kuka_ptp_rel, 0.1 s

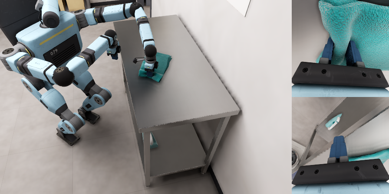R joints 95 0 -87 94 -83 88 -103, 451 153 994, -3 9 -100, -29 95 10, 0. L joints 103 31 -111 81 103 -78 62, 696 212 925, 0 0 -100, -27 96 0, 31. Torso joints 186. Camera 1281 -736 1887, -37 57 -73, 84 54 -1

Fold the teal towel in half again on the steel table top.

L: GRIP(30.6)
